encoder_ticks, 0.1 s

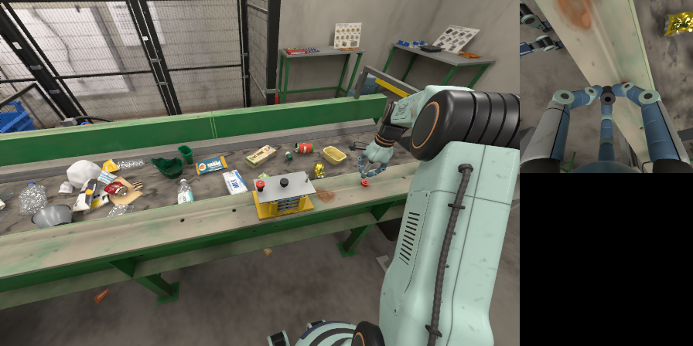R joints 36 34 79 5 62 18, 465 -333 110, 0 1 -100, 56 -83 -1, 15, tips 0 -14 146, 15 9 146, -12 8 146. Torso joints 286. Base. Camera 51 192 639, 69 -16 -71, -22 -97 0
2454,2437,2943,2109,2751,2252,15,0,-14,146,15,9,146,-12,8,146,286,0,0,2048

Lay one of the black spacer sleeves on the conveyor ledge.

2484,2493,2938,2110,2699,2348,0,0,-1,139,-3,-2,136,5,-1,136,286,0,0,2048
